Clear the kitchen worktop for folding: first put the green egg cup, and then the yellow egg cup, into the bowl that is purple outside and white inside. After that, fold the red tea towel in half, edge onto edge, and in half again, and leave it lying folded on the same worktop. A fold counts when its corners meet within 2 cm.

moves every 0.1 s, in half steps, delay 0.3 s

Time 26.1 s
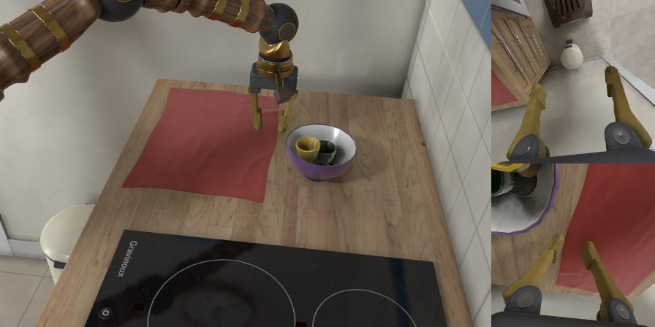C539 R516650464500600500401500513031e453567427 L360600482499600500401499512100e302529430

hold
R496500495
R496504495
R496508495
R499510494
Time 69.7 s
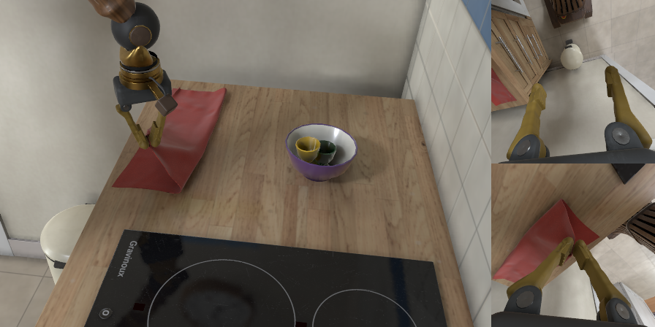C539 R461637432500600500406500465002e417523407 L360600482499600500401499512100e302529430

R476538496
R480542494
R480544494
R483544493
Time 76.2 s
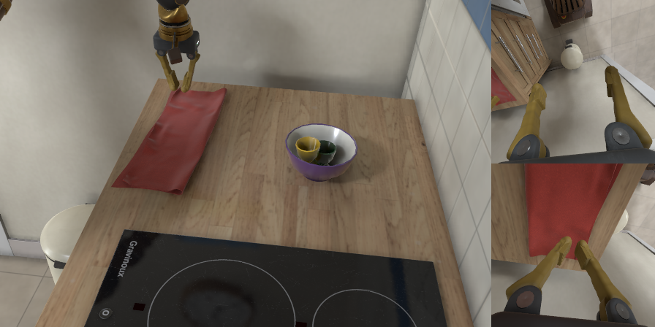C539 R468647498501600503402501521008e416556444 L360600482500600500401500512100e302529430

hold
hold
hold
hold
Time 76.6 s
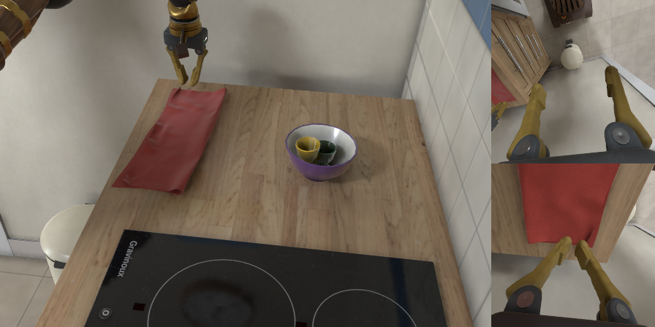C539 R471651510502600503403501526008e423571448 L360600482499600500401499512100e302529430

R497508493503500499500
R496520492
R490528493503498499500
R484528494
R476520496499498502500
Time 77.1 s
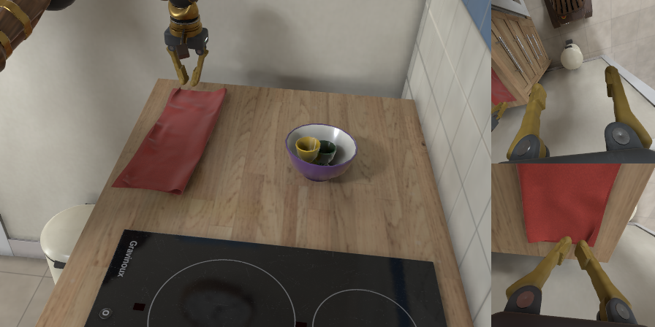C539 R471652510502600504403501526008e423572449 L360600482499600500401499512100e302529430

R471510497496500502500
R465504498495500504500
R465502498496500502500
R466502497
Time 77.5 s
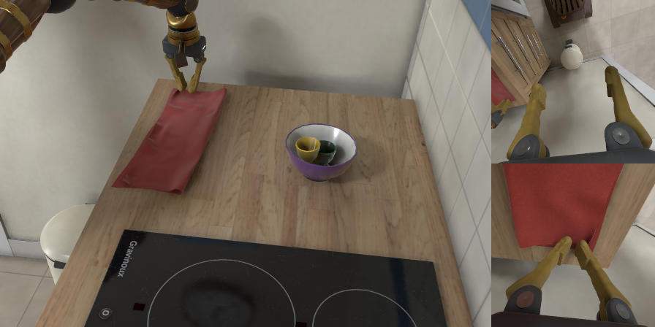C539 R470656510502600504403501525008e422573449 L360600482499600500401499512100e302529430

R469502496
R478502497
R486504496
hold
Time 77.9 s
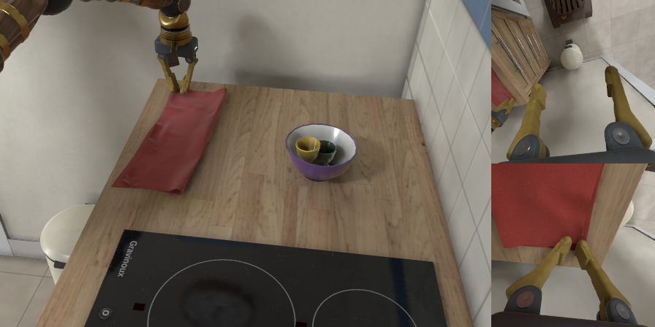C539 R465657511500600501403500525008e420574450 L360600482499600500401499512100e302529430

hold
R496494492
R497486491
R499472487e510532507
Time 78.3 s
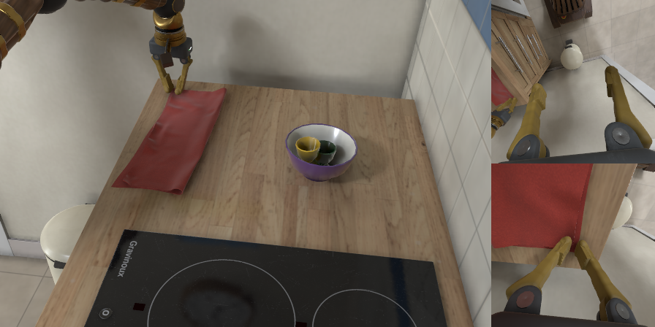C539 R462658512500600501403500525008e418574451 L360600482499600500401499512100e302529430

R501460481
R502454472
R506454466
R507466471
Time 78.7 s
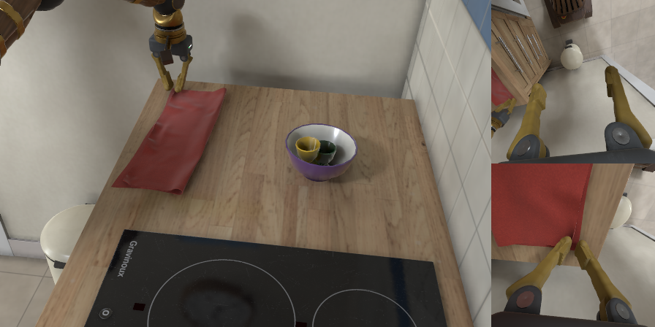C539 R462655511500600501403500525008e418573451 L360600482499600500401499512100e302529430

hold
hold
hold
hold
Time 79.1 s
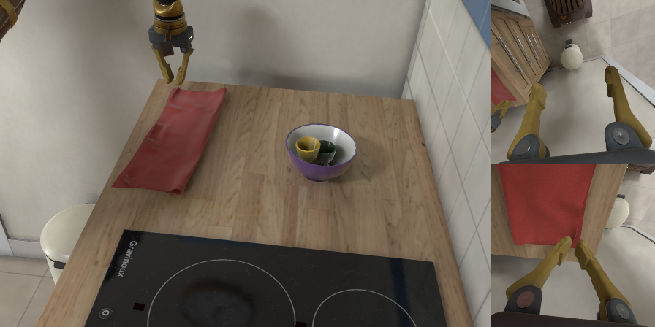C539 R463649507500600502403500525008e416566449 L360600482499600500401499512100e302529430

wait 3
R496498495
hold
hold
R494494479500508500500
R495490461499518502500
R493482431499532502500
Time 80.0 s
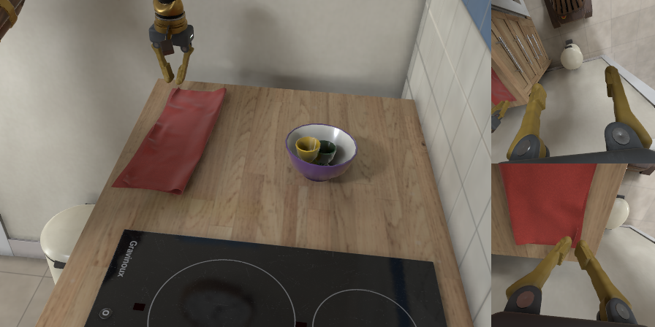C539 R463648507500600501403500525008e416565449 L360600482499600500401499512100e302529430

R494478407499542502524
R491482388500554500500e467462488
R489488380500562500500e465468488
R486494373500570500500e463474490
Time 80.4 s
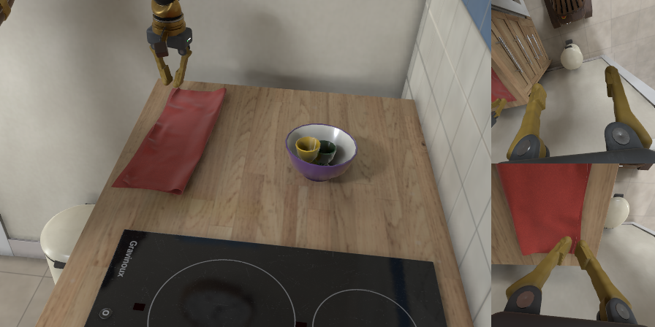C539 R463647500500600501407500537008e414561447 L360600482499600500401499512100e302529430

R487498371501572503500e471478490
R487502371502572501500
R487504371502572501500
R487504371500572500500
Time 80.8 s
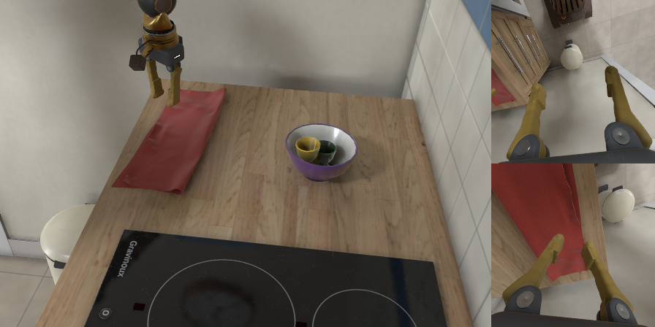C539 R461645480500600501427499568032e407550442 L360600482499600500401499512100e302529430

R486504370501572503500
R487504371501572503500e493494496
R486504373501572503500
R488506381500570500500
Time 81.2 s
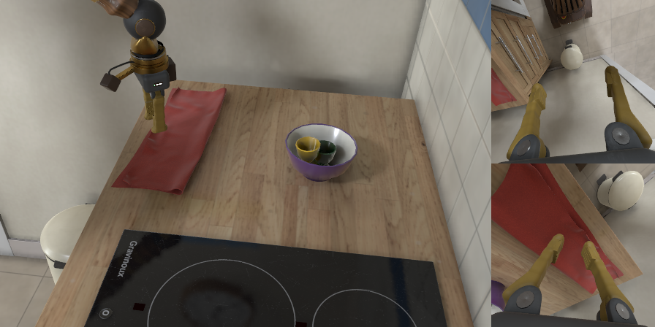C539 R459646458500600503462498592032e403542437 L360600482499600500401499512100e302529430

R489508394500566500500
R492516418500546500500
R497520443500526500500
R499516468
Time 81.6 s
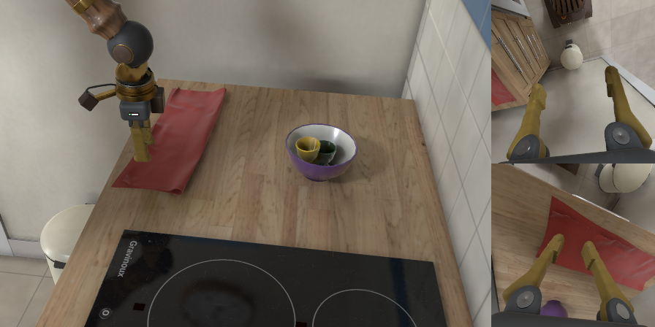C539 R456647438500600504504496600032e404537432 L360600482499600500401499512100e302529430

hold
R500502493
hold
hold
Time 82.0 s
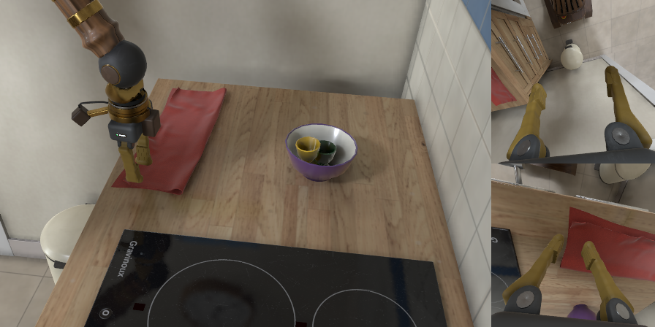C539 R456650429501600504520496598032e409535429 L360600482499600500401499512100e302529430

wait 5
R502496508500488500500e480526530
R502494523500472500500
R503490545498448499500
R502486562497430501500
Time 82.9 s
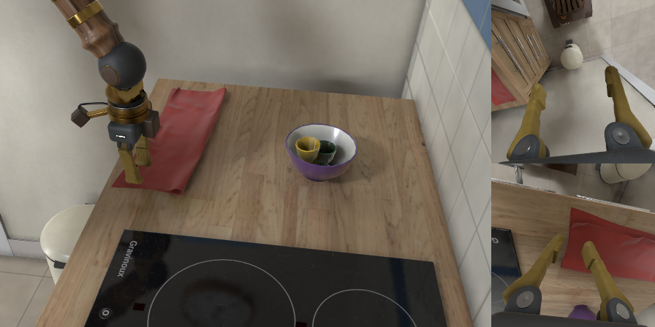C539 R455650429501600503520496598032e409535429 L360600482499600500401499512100e302529430

R503486574496418499500
R503486579497412498500e481530533
R503492582498410499500e491532532
R503496582500408500500e504532529
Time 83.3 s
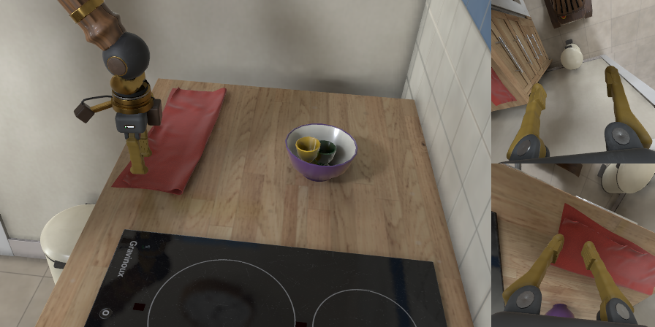C539 R456649436500600502494498600032e406536431 L360600482499600500401499512100e302529430

R503502582502408504500e520534528
R503504582504410505500
R503508579505412503500
R503510574505416503500
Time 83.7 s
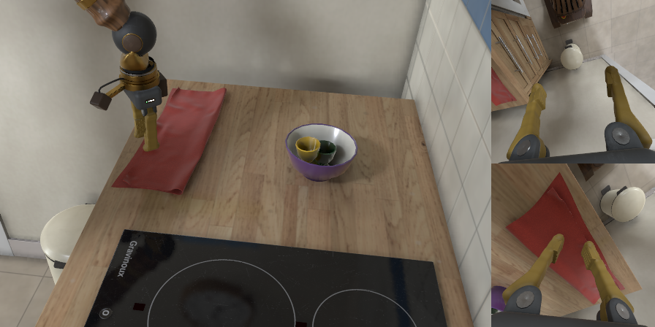C539 R456648450500600500444500583032e405538433 L360600482499600500401499512100e302529430

R502510562503430502500
R503508545503448502500
R501504524504470501500
hold
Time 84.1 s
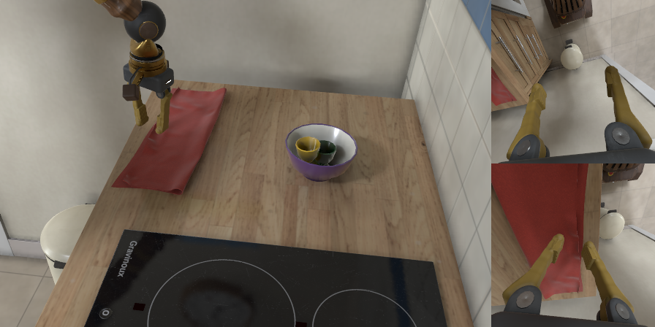C539 R457649464497600500409497542032e410540434 L360600482499600500401499512100e302529430

R500498500
R501498498500500500500
hold
hold
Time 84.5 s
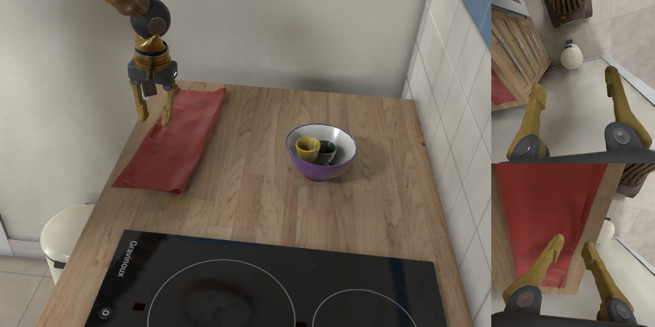C539 R457650471495600501402495519032e413542435 L360600482499600500401499512100e302529430

hold
R498512496502500501500
R498528496
R498536496e511546534
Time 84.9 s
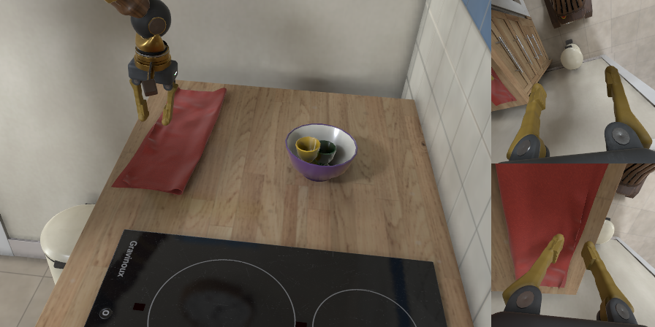C539 R457650471495600501402495519032e414542435 L360600482499600500401499512100e302529430

R498534496e509546533
R498520496502500501500e504540529
Re503532524
R501500496
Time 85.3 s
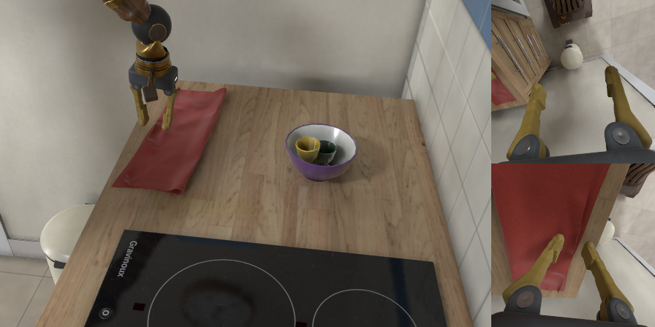C539 R457654471495600501402495519032e415544436 L360600482499600500401499512100e302529430

R501500496500500500500
hold
hold
R505498496
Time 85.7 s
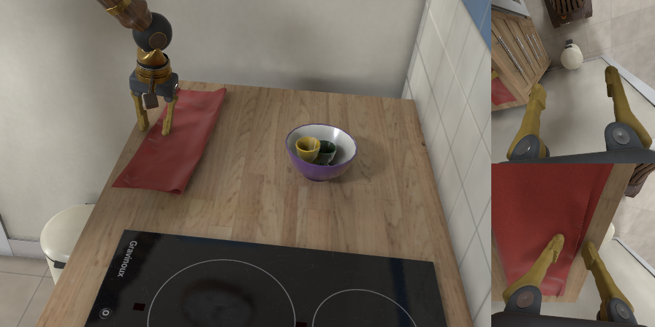C539 R457657471494600501402494519032e416546437 L360600482499600500401499512100e302529430

R509500497500500500490
R513500494
R516500494500500500485
R516500494
R514500493
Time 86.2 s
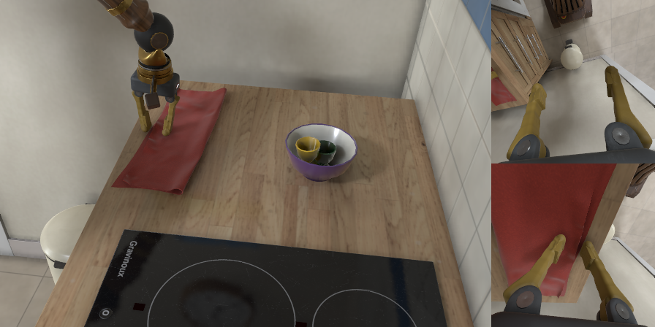C539 R458657471494600501402494519022e417546437 L360600482499600500401499512100e302529430

hold
R505498496
hold
R501498498500500500494
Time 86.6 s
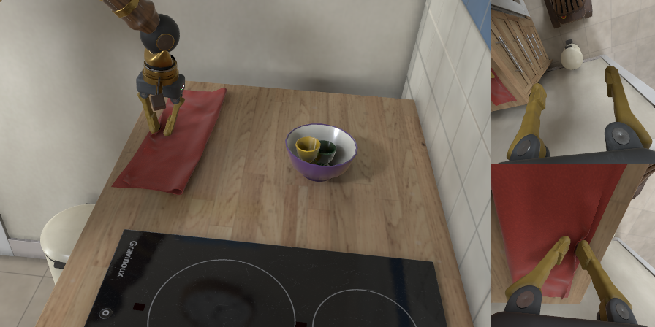C539 R460658470494600501402494519013e419547437 L360600482499600500401499512100e302529430

R501498496500500500494
R501498496500500500494
hold
hold
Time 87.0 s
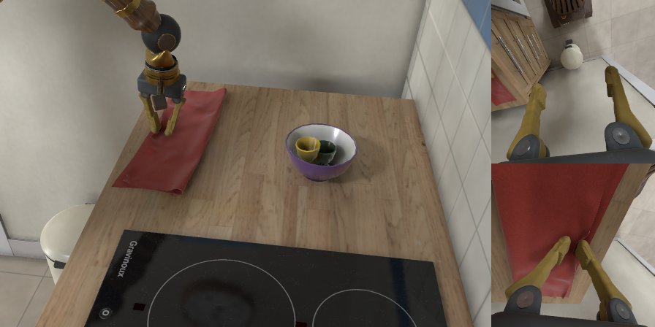C539 R461658471494600501402494519007e419547437 L360600482499600500401499512100e302529430

R499498497
hold
R499498497501500498495
hold
hold
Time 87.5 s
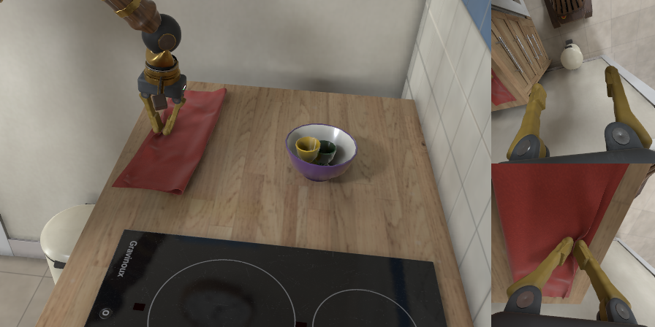C539 R461658470494600501402494519002e419547437 L360600482499600500401499512100e302529430

R501496496
R501494496
R501488496
R501480496
R502472497
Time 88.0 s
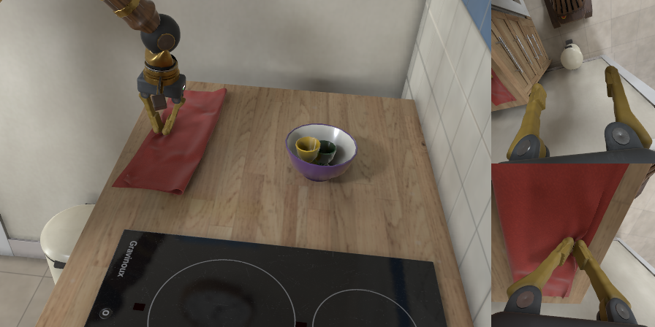C539 R461658471495600501402495519001e419547437 L360600482499600500401499512100e302529430

R503466495
R503468495
hold
hold
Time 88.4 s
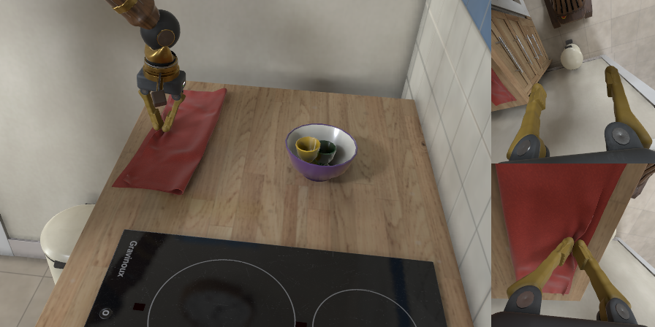C539 R461655470495600501402495519001e418545436 L360600482499600500401499512100e302529430

hold
hold
hold
R499488497501500496500
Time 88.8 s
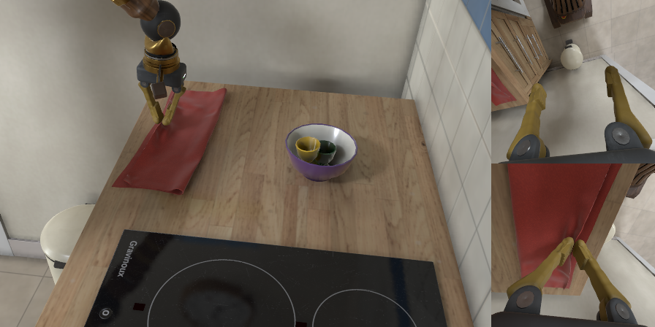C539 R461651470495600501402495519001e417543435 L360600482499600500401499512100e302529430

R498478499499500490500
R496466499497500483500
R493460500496500481500
R493460500496500481500
R493462500497500483500
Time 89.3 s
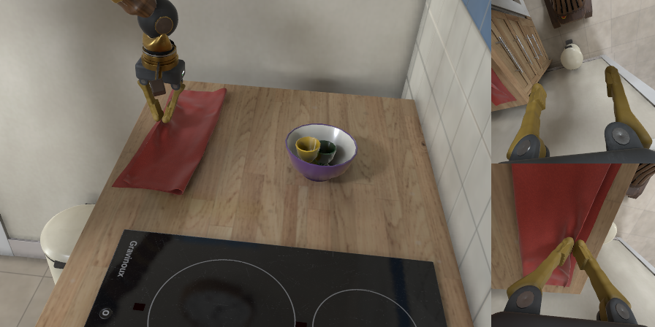C539 R461648471499600501402499519001e413542435 L360600482499600500401499512100e302529430

R494464498497500486500
R494468498498500489500
R496478499498500492500
hold
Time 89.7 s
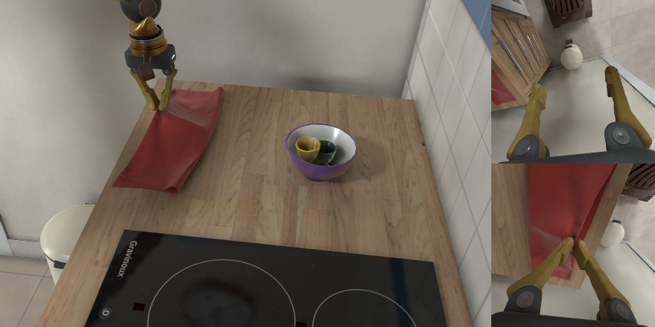C539 R460643471509600499402509518001e405540435 L360600482499600500401499512100e302529430

R499496497
hold
hold
hold
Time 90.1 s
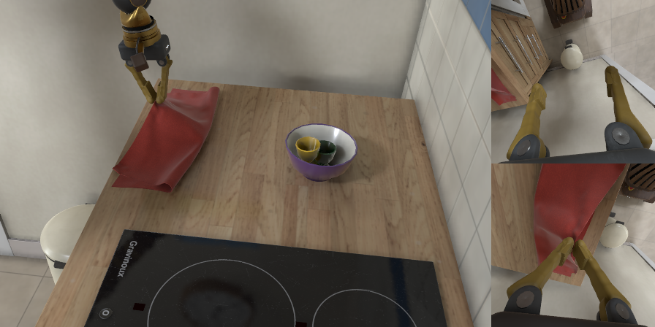C539 R459639471513599497403514518001e400539435 L360600482499600500401499512100e302529430

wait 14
R495508497501500498500
R491518496501500496500e488538533
R485528497499502494500
R485532497497502493500
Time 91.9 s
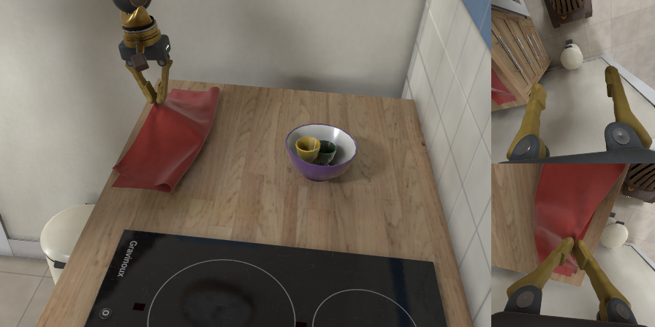C539 R459639471513599497403514518001e400539435 L360600482499600500401499512100e302529430

R487532498500500493500
R488534497500500493500
R489534498
R491534496499500494500
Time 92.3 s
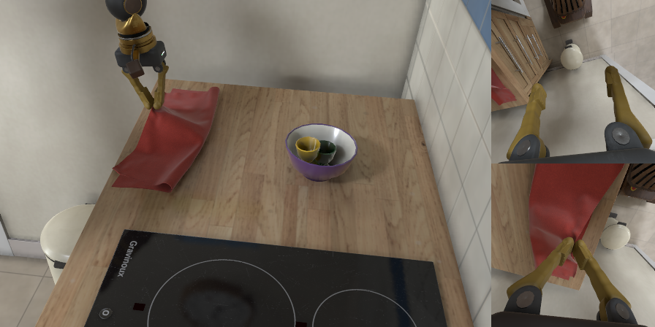C539 R457643472516599497403516519001e397542437 L360600482499600500401499512100e302529430

R493532496
R495528497
R495526497
R498524496
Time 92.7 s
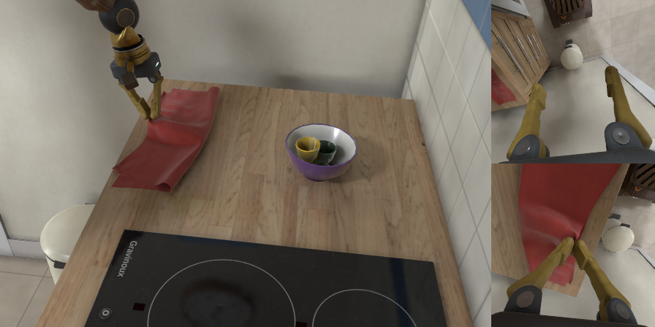C539 R455650472520598496404520519001e395546440 L360600482499600500401499512100e302529430

R498516496
hold
hold
hold
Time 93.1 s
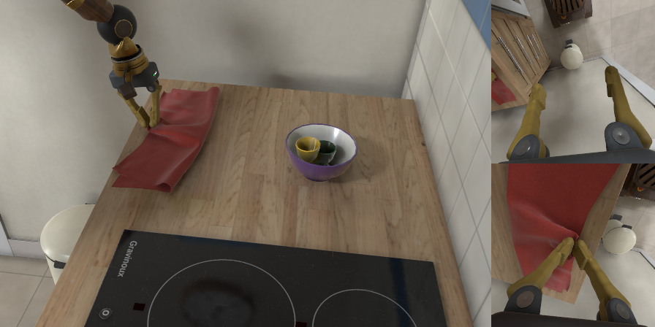C539 R454655472520598496404521519001e396547441 L360600482499600500401499512100e302529430

hold
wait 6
R499490497
R499480497
R497472498
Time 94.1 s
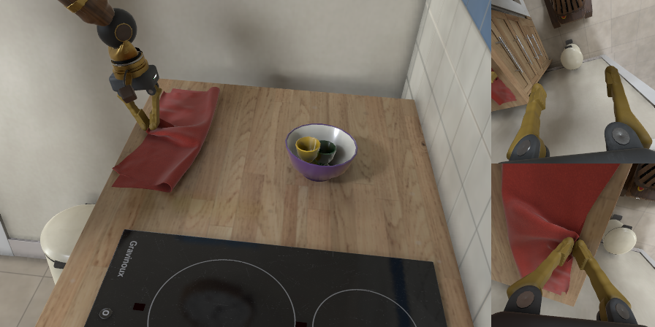C539 R454656472520598496404521519001e396548442 L360600482499600500401499512100e302529430

R497474498
R496488499
R494506501
R493518500
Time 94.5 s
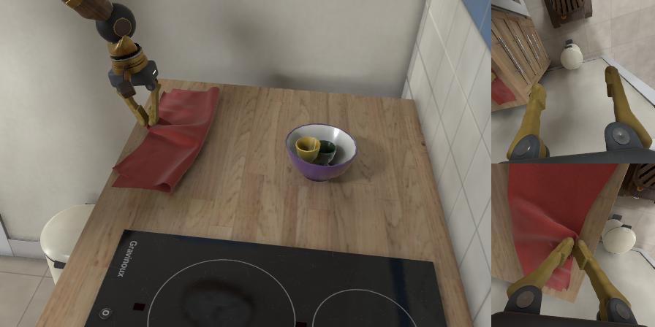C539 R454653472521598496404521519001e395547441 L360600482499600500401499512100e302529430

R493522500
R496516499
hold
hold
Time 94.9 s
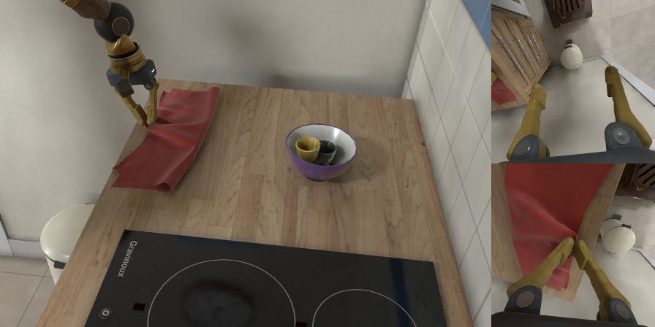C539 R453654472521598496404521519001e394547441 L360600482499600500401499512100e302529430

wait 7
R501498496
hold
hold
hold
hold
hold
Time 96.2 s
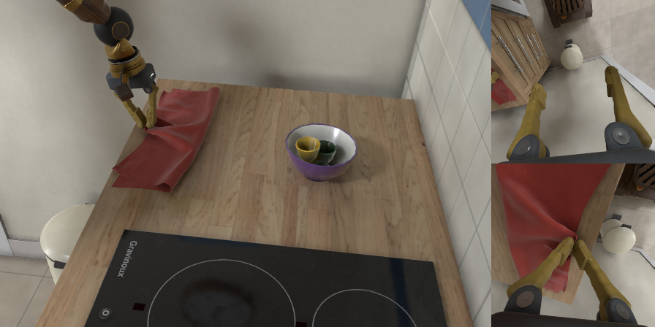C539 R453656473521598496404521519001e395548442 L360600482499600500401499512100e302529430

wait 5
R499498497500500500521
hold
hold
hold
R499496494502500501510
R497486498
R493470500
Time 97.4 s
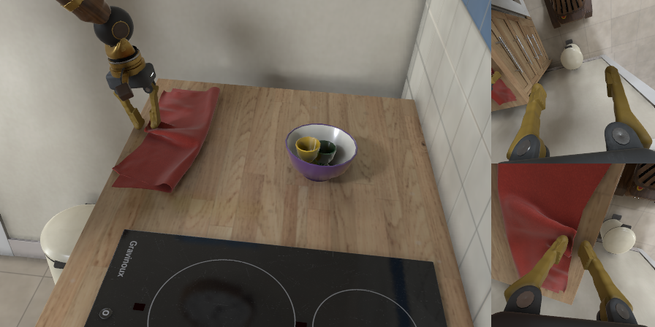C539 R453656473521598496404521519022e395548442 L360600482499600500401499512100e302529430

R493452510e477514509
R497444522
R502454547502500508500
R508472570504502519500
